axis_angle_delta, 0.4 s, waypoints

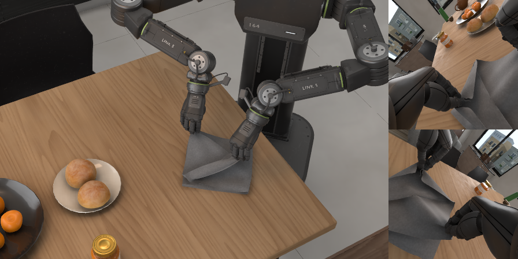R 511 -147 79, 4 0 -100, 100 6 4, 0, tips 12 34 105, 18 40 105, 3 42 106, -11 38 102, -23 40 92. L 579 -11 93, 4 -2 -100, -91 42 -5, 0, tips 12 -32 105, 17 -42 105, 4 -41 106, -11 -38 102, -23 -40 92. Camera 1754 118 1490, -65 -14 -74, -26 97 4

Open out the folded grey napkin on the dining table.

right position: 3.6 -1.0 6.3; rotation: 0.08 -0.55 0.83 11.3; thumb: 0.2 1.5 -0.6; index: -0.2 -0.7 -0.3; middle: 0.0 -0.5 -0.3; ring: 0.0 0.1 0.1; little: 0.0 0.0 0.0
left position: -1.2 0.5 5.7; rotation: -0.29 -0.41 -0.87 6.1; thumb: 0.2 -1.5 -0.5; index: -0.1 1.0 -0.3; middle: 0.0 0.4 -0.2; ring: 0.0 0.0 0.0
